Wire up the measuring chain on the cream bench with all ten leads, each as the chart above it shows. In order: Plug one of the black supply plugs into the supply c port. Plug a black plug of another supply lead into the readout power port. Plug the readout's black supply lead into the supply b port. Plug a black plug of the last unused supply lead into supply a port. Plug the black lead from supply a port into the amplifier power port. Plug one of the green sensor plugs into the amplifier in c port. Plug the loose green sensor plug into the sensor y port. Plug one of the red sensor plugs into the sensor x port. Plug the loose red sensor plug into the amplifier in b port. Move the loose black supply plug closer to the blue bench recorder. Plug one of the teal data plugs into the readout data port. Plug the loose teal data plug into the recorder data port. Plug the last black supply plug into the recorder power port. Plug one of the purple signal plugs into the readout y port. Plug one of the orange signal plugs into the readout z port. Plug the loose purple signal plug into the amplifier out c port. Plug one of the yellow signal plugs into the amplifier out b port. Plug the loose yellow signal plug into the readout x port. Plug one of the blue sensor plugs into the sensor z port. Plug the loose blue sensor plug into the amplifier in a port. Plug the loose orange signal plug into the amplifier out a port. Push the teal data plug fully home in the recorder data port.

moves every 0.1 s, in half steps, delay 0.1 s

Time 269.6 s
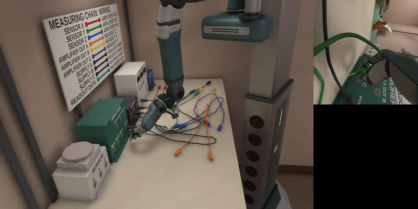C526 R467626450420559513480495402000t516537623i526562627m505543618e514503473

R536448493498510462500t499486501i499513499m500514504
R533440492499514453500i499509498m500520505
R532436491500518452500t499493501i499503499m501517505
R530438492502520453500m501511503
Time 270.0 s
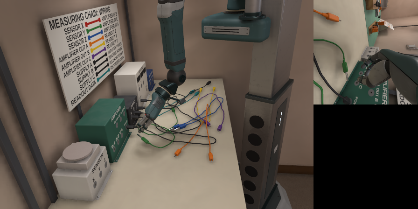C526 R476615448442580517472501404026t515525624i524571626m505560623e519480473

R524448495503518460500i500497500
R517462496503516470500
R510480496503510482500m501501500
R504492499
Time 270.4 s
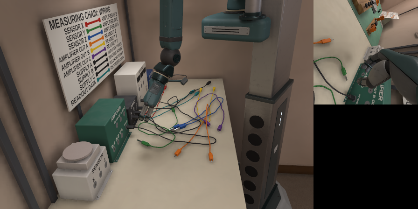C526 R482606447467591524462511408028t515525625i524568626m506567625e523468474

hold
R500500500m500501500
R499502498t500502500i500499500m499500500
R494514500496506498500m500499500
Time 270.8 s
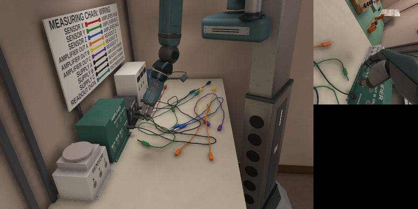C526 R482606447468591525462512408028t515525625i524568626m506568625e523467474

R490530501492514497500i500499500
R484544500489522494500
R482554500485526492500
R480556499483528493500
